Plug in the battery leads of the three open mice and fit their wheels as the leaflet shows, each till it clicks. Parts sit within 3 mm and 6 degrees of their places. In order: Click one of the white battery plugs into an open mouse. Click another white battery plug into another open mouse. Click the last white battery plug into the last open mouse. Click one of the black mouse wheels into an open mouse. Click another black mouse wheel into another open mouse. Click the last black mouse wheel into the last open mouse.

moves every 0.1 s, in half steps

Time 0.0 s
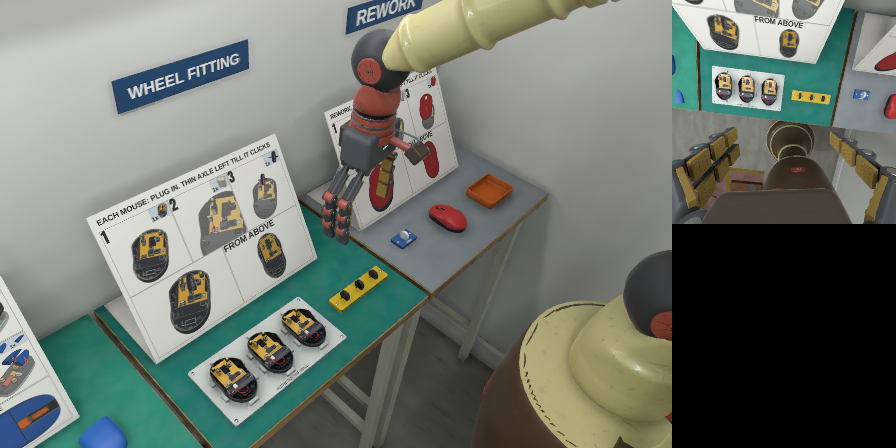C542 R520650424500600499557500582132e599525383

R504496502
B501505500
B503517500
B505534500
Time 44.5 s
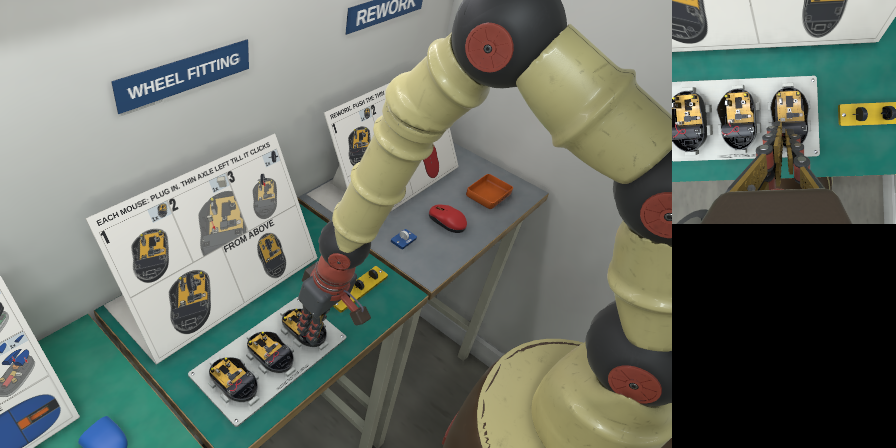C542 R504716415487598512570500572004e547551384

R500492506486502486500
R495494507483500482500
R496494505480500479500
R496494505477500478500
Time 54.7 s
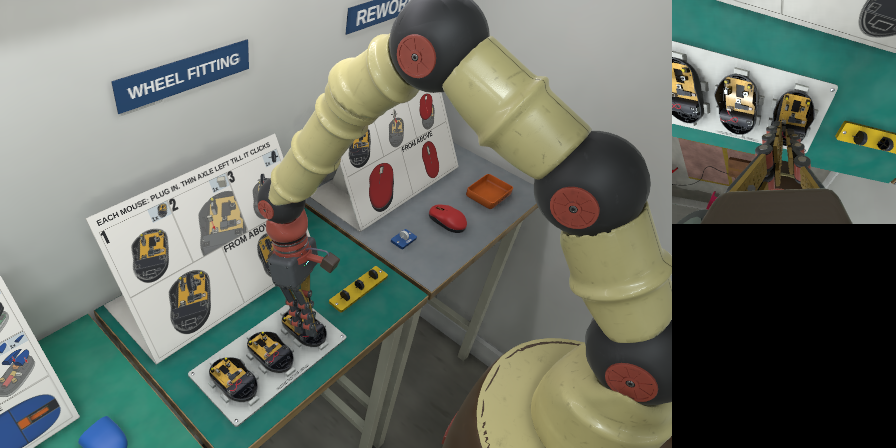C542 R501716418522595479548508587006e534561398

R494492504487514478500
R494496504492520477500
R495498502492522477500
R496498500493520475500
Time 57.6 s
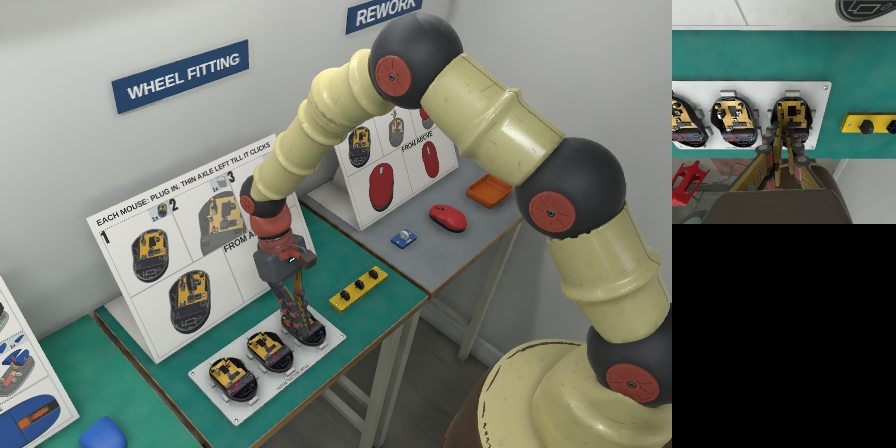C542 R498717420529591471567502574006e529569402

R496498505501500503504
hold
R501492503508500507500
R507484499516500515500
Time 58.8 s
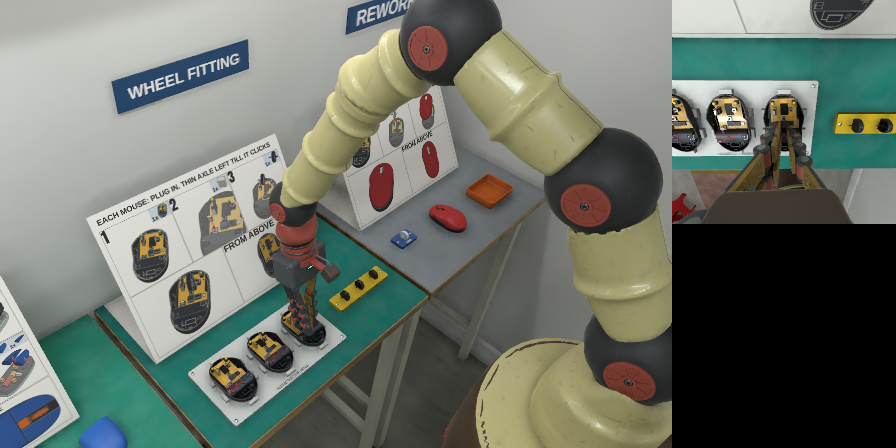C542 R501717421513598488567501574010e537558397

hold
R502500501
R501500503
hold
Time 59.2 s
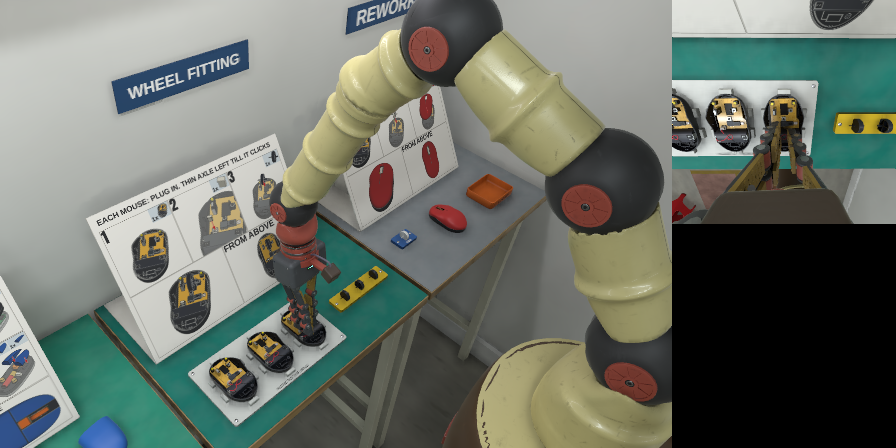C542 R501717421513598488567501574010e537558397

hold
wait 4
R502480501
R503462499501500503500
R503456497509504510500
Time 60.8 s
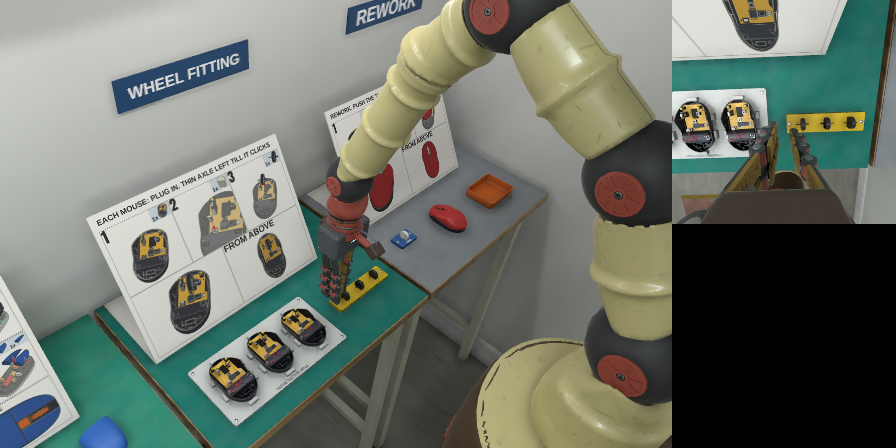C542 R517709438499600499570501572018e554549400

R535520540
R516516519
hold
hold
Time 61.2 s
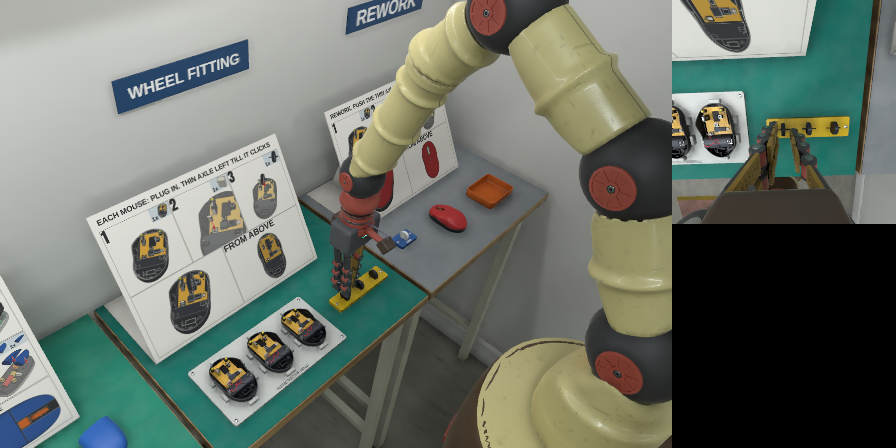C542 R521713444499600499570501572018e555552405

hold
R503496497
hold
R503498499
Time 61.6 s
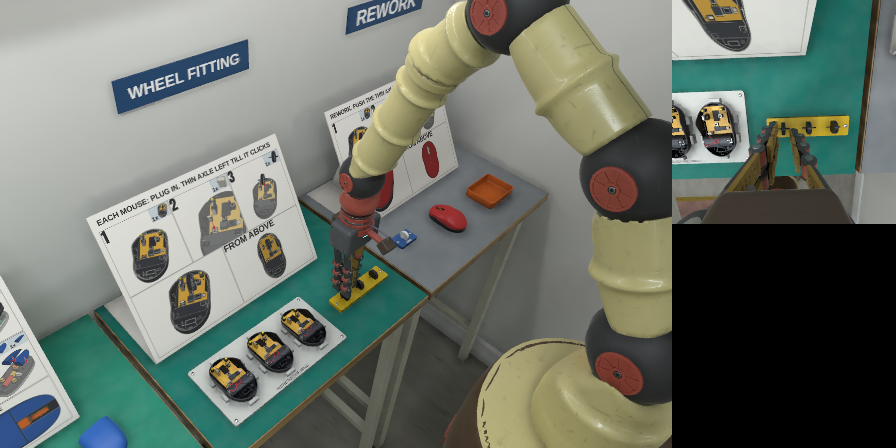C542 R521713444500600499570501572018e555551405

R501506498500502500500
R501514498
R501518498500504500500
R500516500
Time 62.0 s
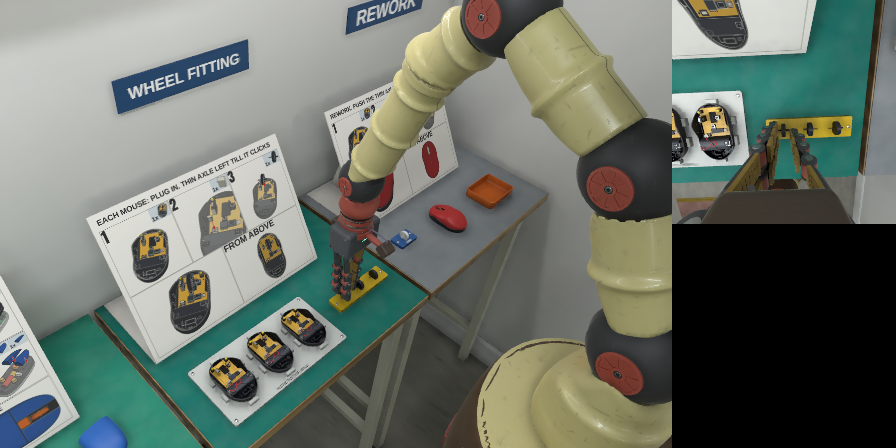C542 R521715444500600499571501571018e554553406

R500510500
hold
hold
hold
hold
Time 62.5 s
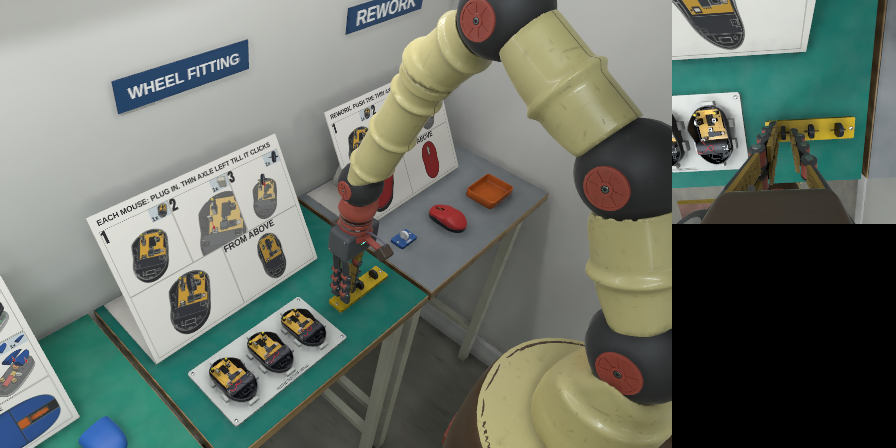C542 R521717444500600499571501570018e553554407

hold
R501496498
R499496497
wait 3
R503498499500500500482
hold
hold
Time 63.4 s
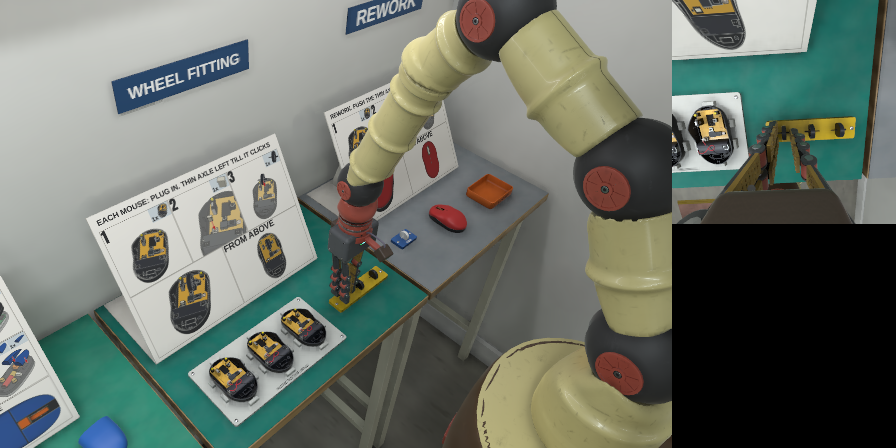C542 R521717444500600499571501570018e553555407

hold
hold
hold
hold
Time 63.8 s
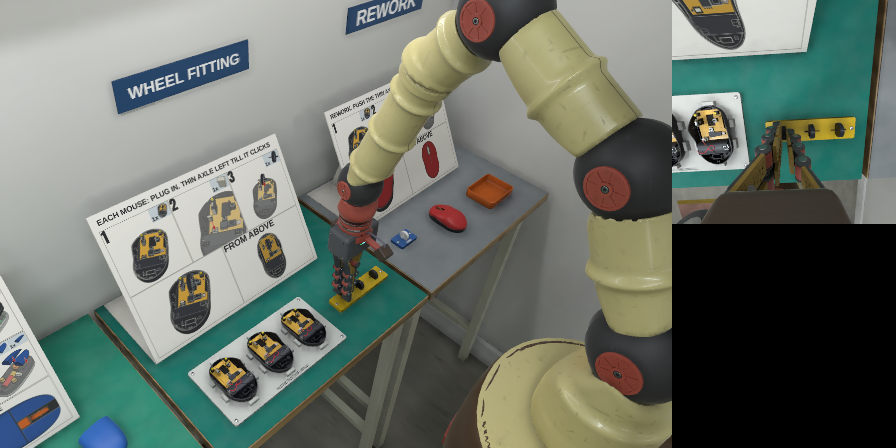C542 R521717444500600499571501570007e553554407

hold
R501486498
R500466500
R489454491
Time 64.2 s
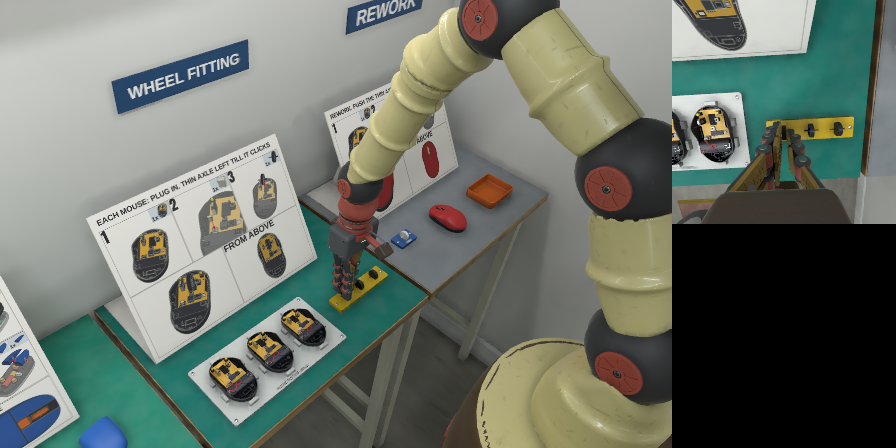C542 R521715444500600499571501570006e554553406

R468458472
R447474450
R428488438500498500500
R420496431
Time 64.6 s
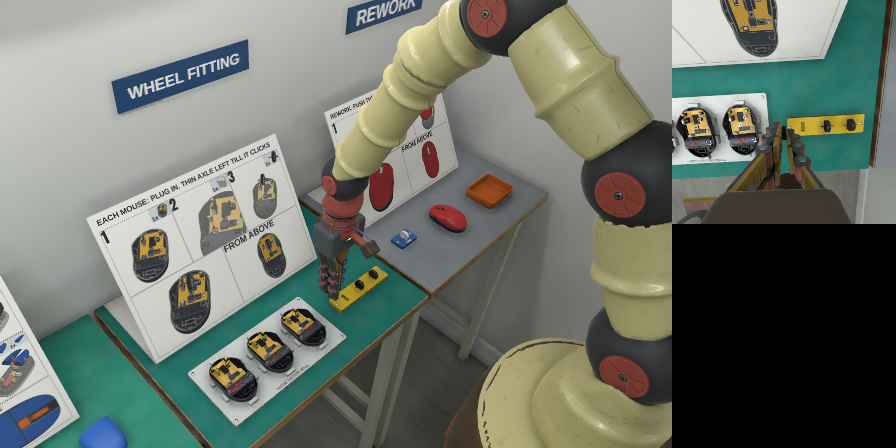C542 R511709436500600500571500571006e551550398

R421496429499496502500
R421496429
R422496427
R422498427497498501500
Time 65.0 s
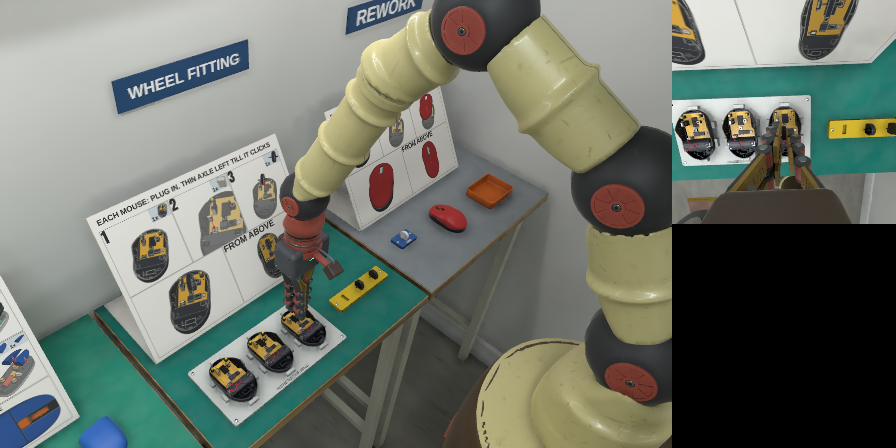C542 R495709422500600500570500572006e542551390

R423498430
R419498433499496502500
R420500431
R423500430
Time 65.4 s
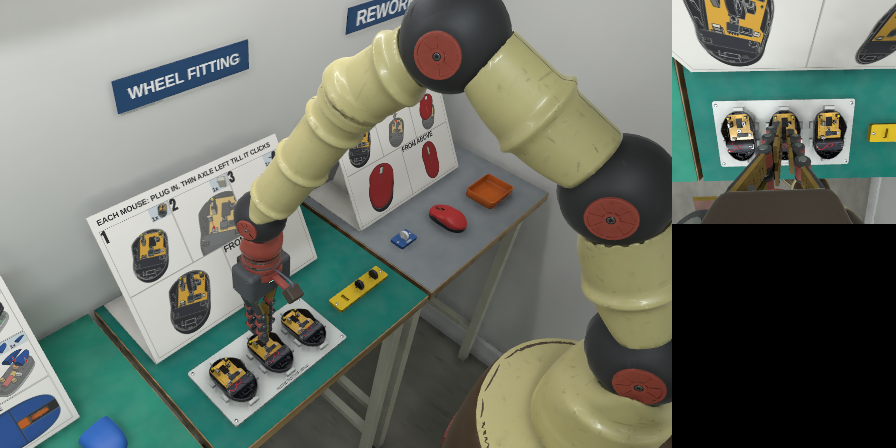C542 R479709408500600500568500573006e533553381

R423498430497498501500
R433504441
R452516459
R474520479499498502500
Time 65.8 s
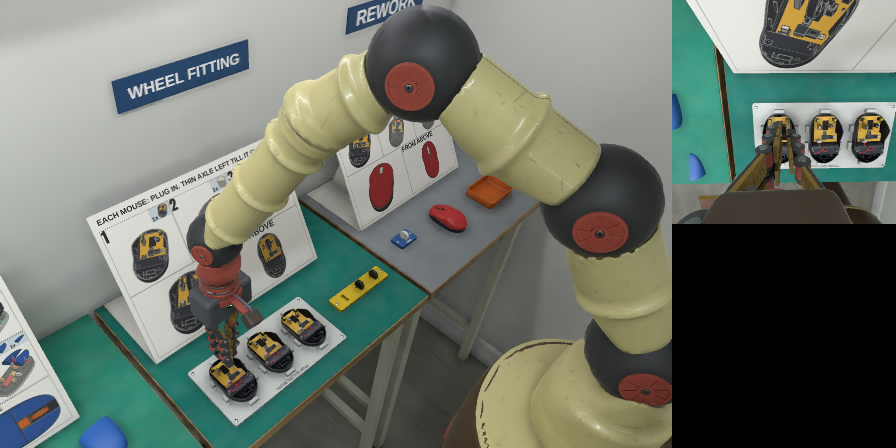C542 R465711396501600500567500574006e526558375

R491510494
hold
hold
hold
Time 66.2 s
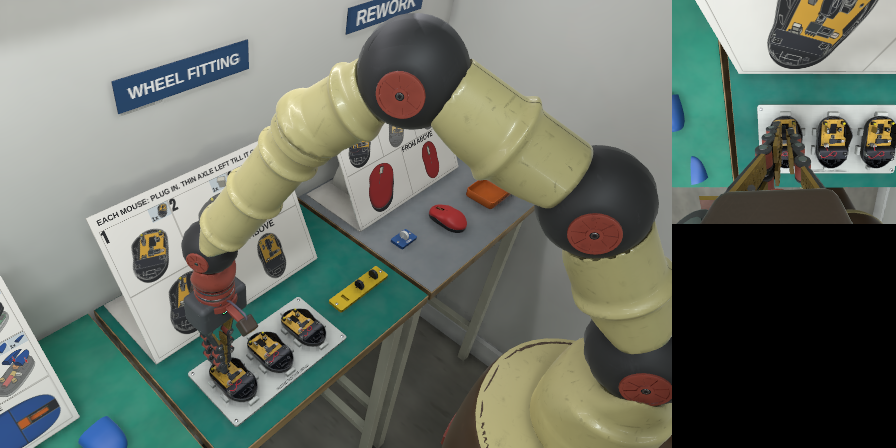C542 R464713395500600500567500574006e524559375

hold
hold
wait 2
R504496502
hold
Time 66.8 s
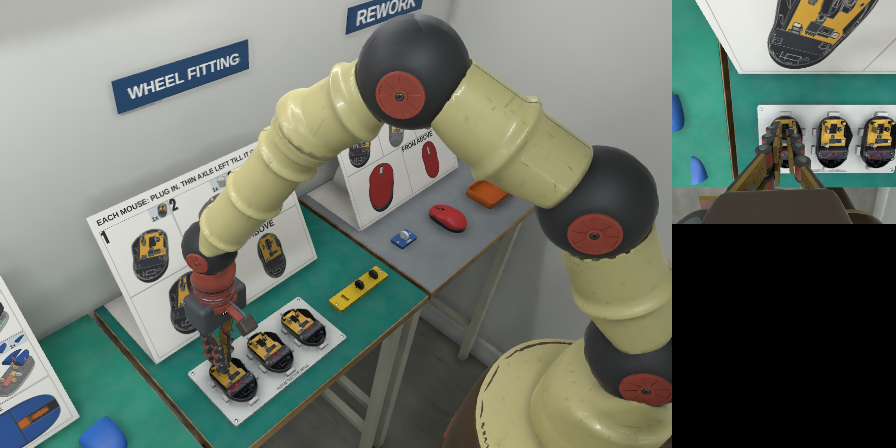C542 R464713395500600500567500574006e524559375

hold
R502498501
hold
R507500505
R510504508503500499500
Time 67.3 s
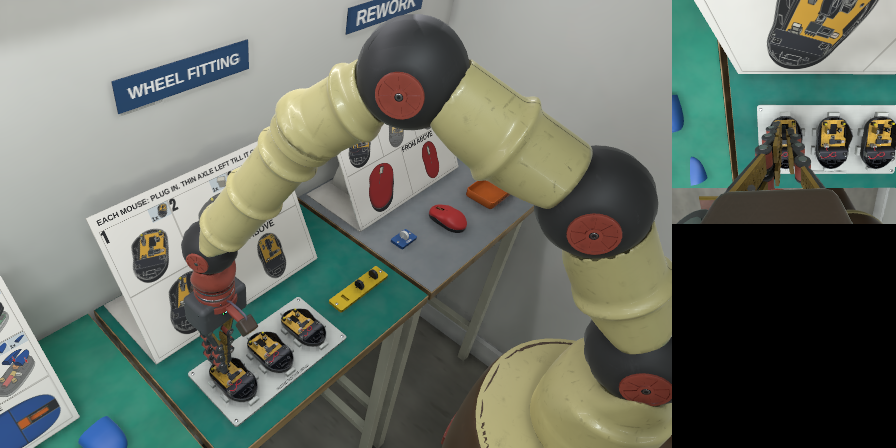C542 R464713395500600500567500574006e524559375

hold
hold
hold
hold
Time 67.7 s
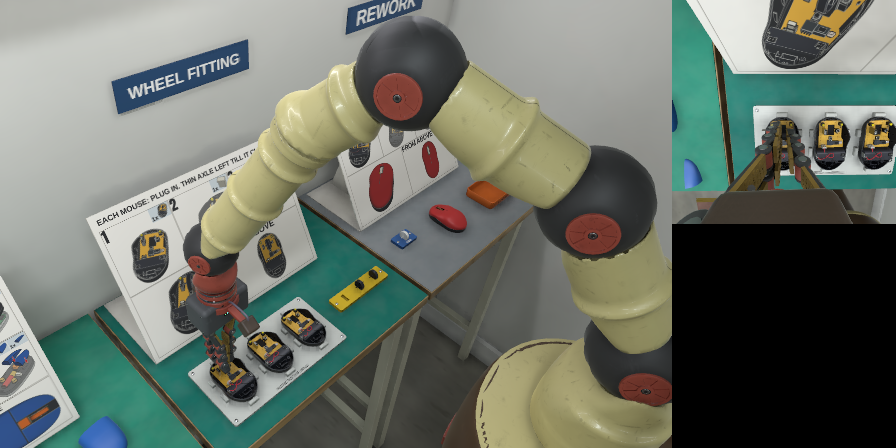C542 R464714396501600501567499574006e524560375

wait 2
R504496502500502500500
R504496502500504500500
R504498502
R504502500500502500500
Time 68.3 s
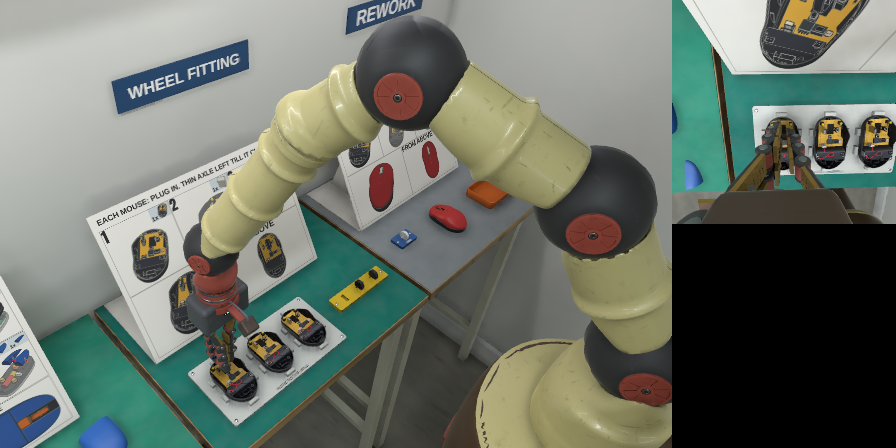C542 R465714396501600501568499573006e524560375

R502502501
hold
hold
R504498500
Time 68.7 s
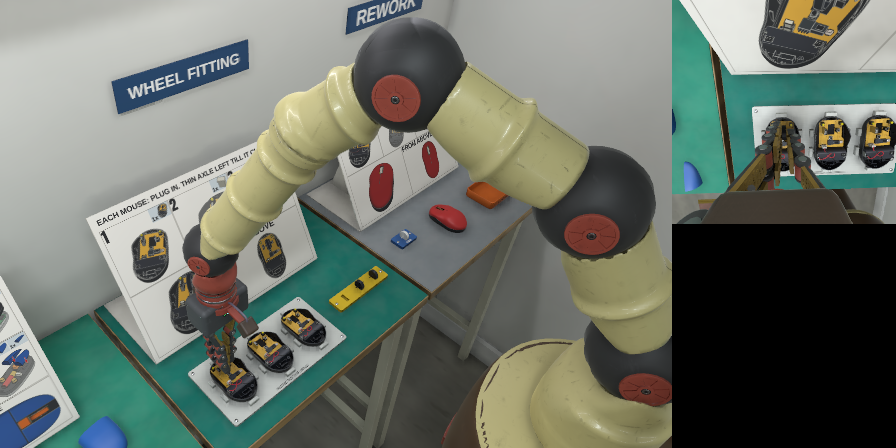C542 R465715396501600501568499573006e524560375

R504500500
R502500501
R501502498
R499504497500498500500
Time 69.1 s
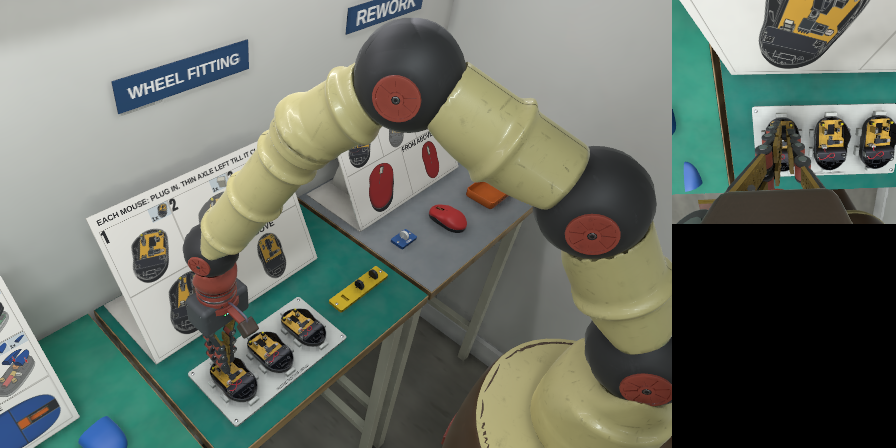C542 R464715396501600501568499573006e523561375

R498504495501498498500
R498504495503498497500
R496504494503496499500
R494504493499496502500
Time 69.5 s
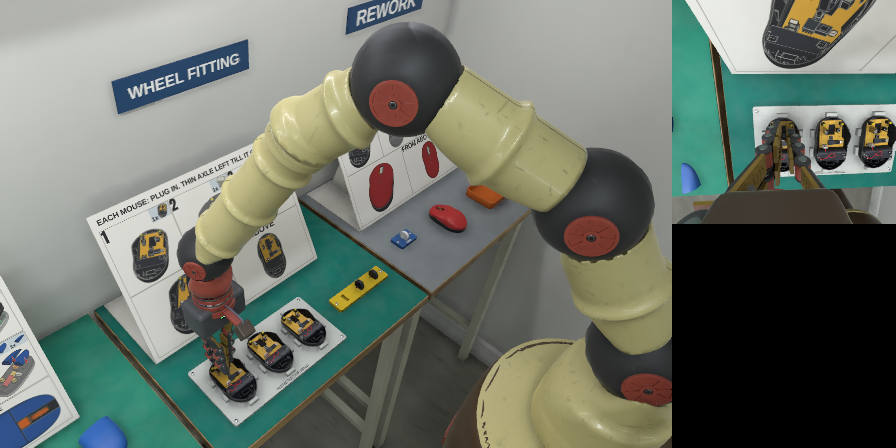C542 R464715396503600503567496574006e522561374

hold
hold
R497502497497500503500
R499502497496502505500
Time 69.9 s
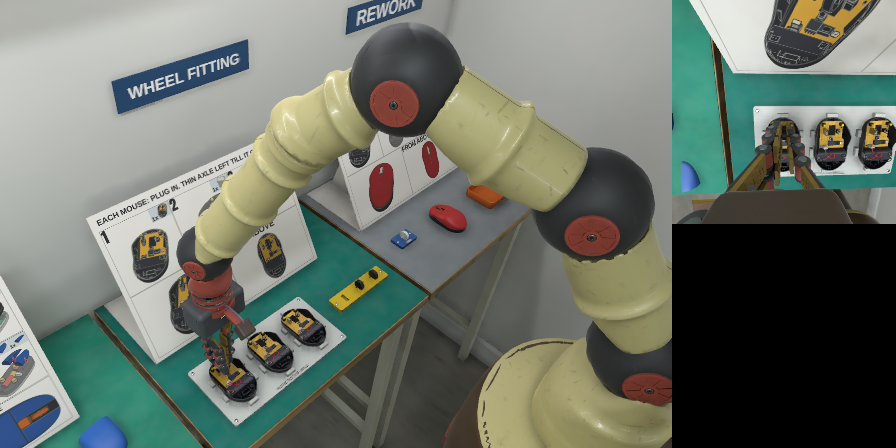C542 R464715396503600502566496575006e522562374

R501502498496506505500
R501502498498508504500
hold
hold
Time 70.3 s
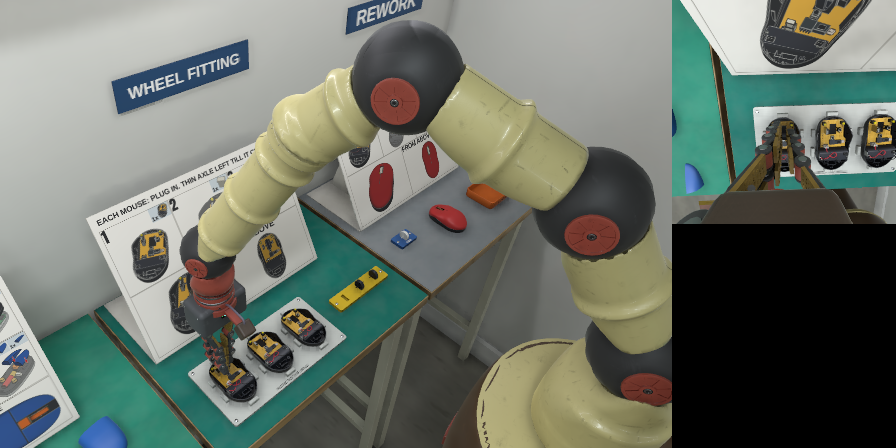C542 R464715396502600501569498572006e523561375

hold
R503496499
R504492502499498502500
R504490502
R505490504500498500500
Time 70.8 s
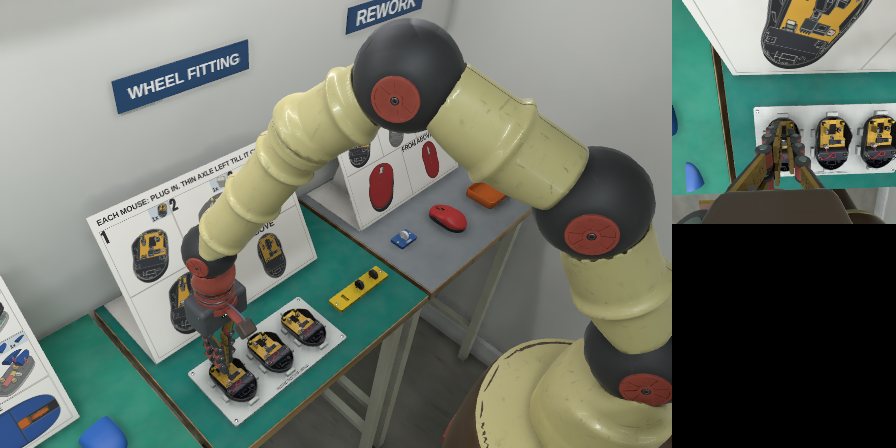C542 R464714396501600501569499573006e524560375

R506492502500498500500
hold
hold
hold
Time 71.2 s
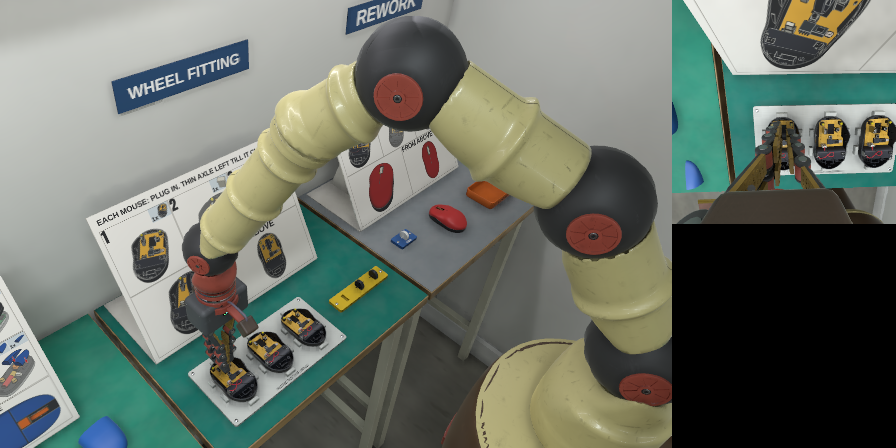C542 R464714396501600501568499573006e524560375

R504498502497502501500
R505498504497502503500
R507500503
R506500502
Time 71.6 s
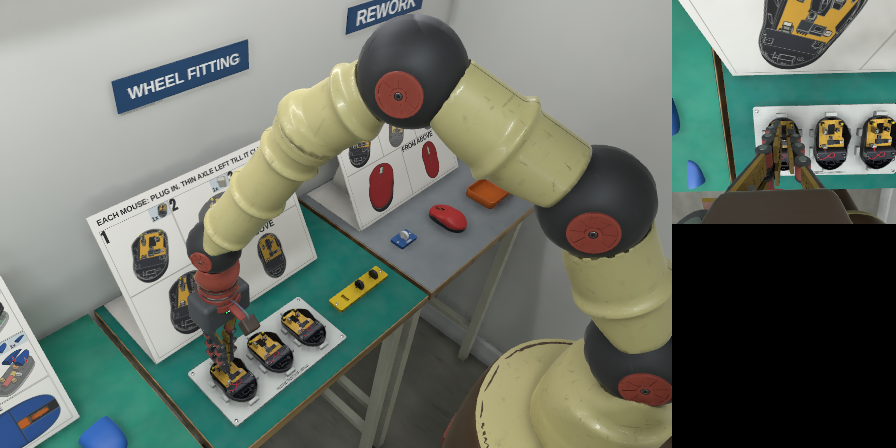C542 R465714397500600499569501573006e525560376

hold
R502500501
R504500500
R506500496
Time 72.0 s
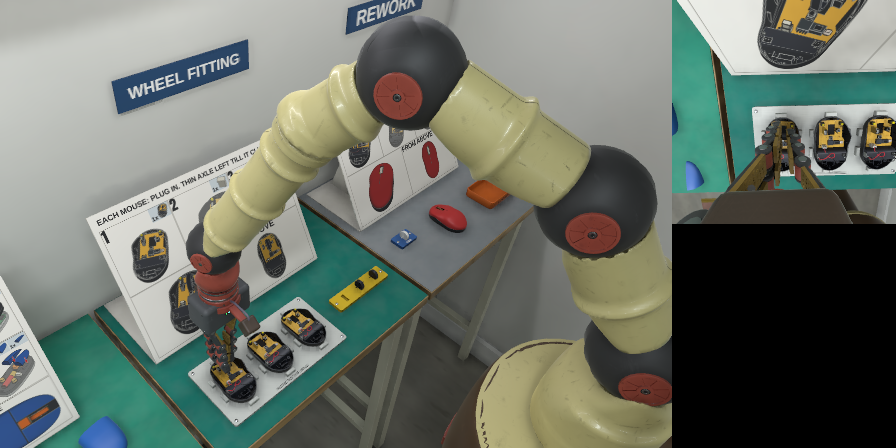C542 R465715397500600500569500573006e524560376

R505500498
R503502499
R500504500
R497506497
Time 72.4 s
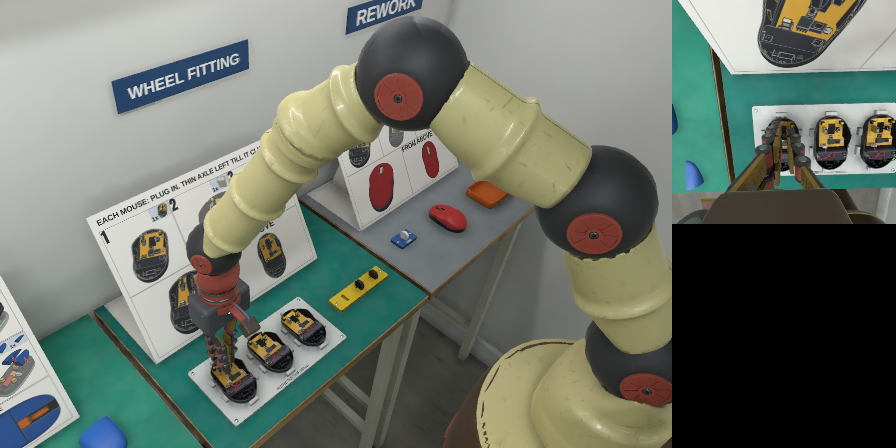C542 R465715396500600500569500573006e524560376

R498506495500498500500
R496506494503496499500
R497506492501496498500
R497506492500496500500
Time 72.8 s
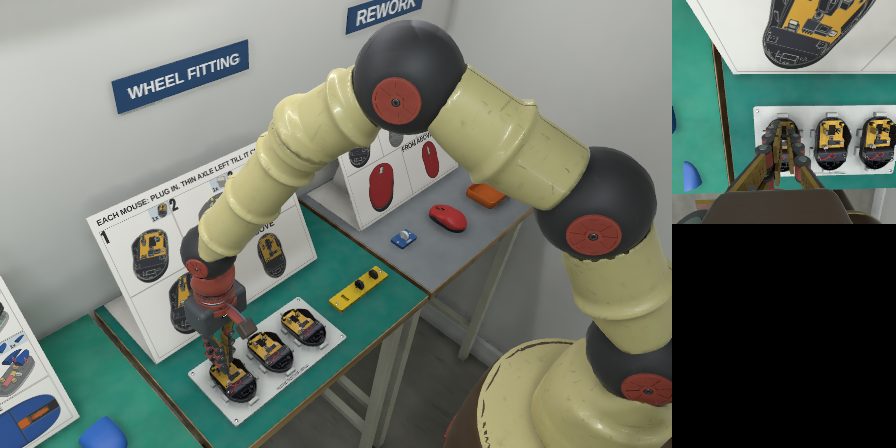C542 R464715396502600501567498574006e523561375

R497508492
R497508492497498503500
R499506493497500503500
R500504494496502505500
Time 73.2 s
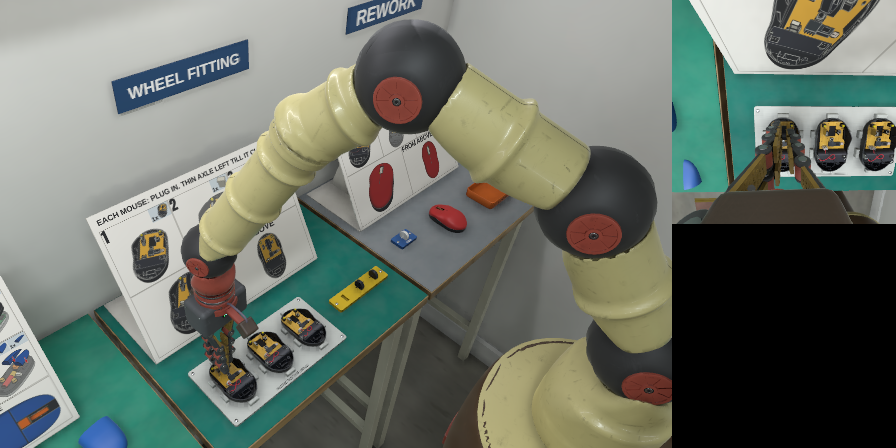C542 R464715396501600501566499575006e523561375

R502504494497506503500
R502504494497508503500
R502504494497506501500
R502504494497504501500
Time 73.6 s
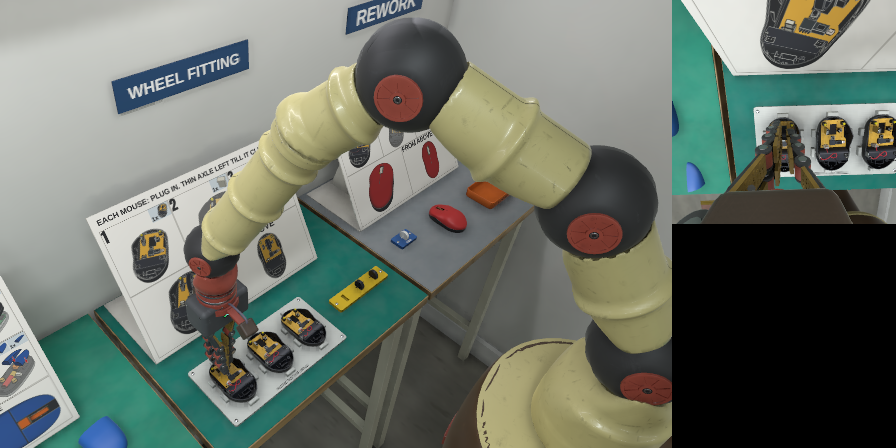C542 R464715396500600501569500572006e524560375

hold
hold
R503498497
R503494499497498501500
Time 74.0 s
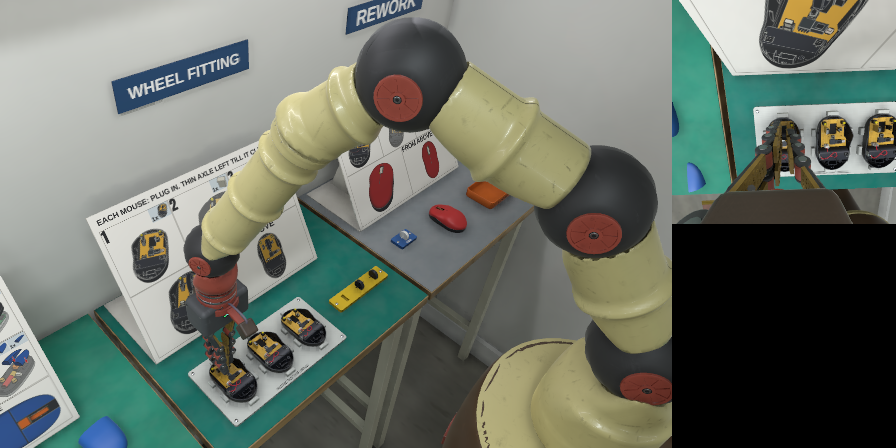C542 R464715396500600500570500572006e524560375

R504492502
hold
R505492504
R504494502
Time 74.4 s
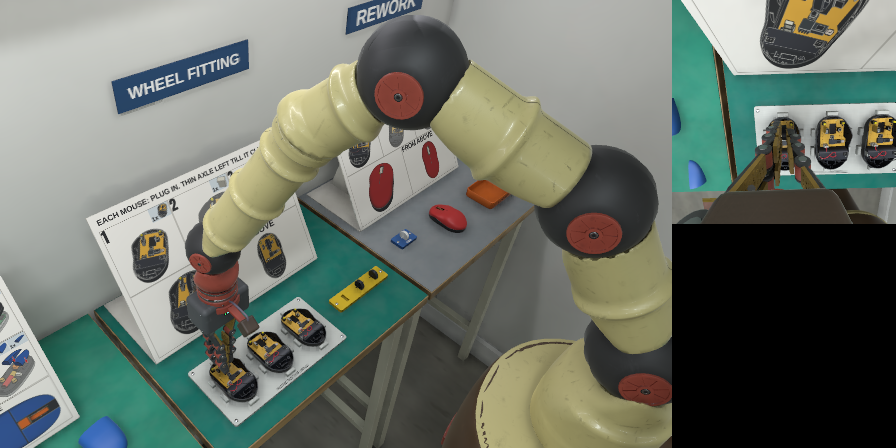C542 R464714396500600499569501572006e524560375

hold
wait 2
R504496500499498502500
R506496500499496502500
R507498499
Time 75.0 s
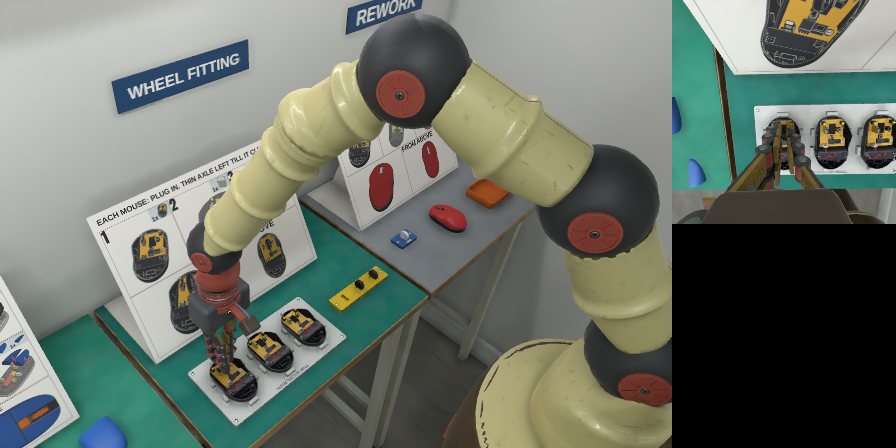C542 R465714396499600499568501573006e525559376

R504502500
Re485508509
R501500503
R502498501
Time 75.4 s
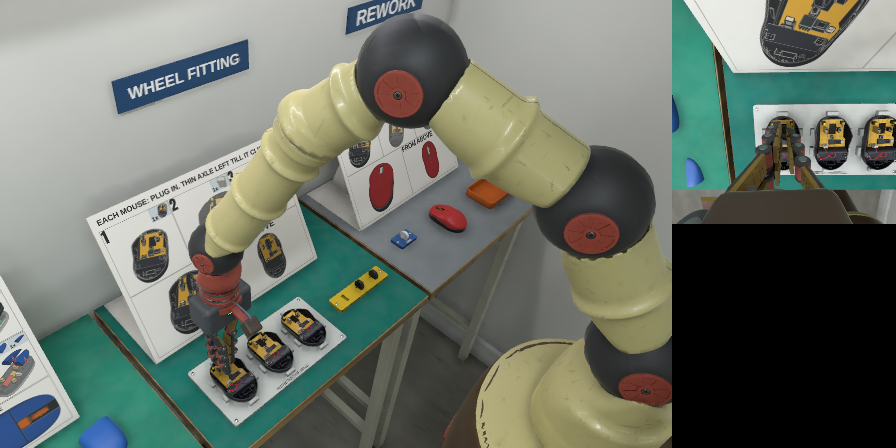C542 R465715396499600499568501574006e524560376

R505498498
R505500498
R502500501
R500502500497500501500
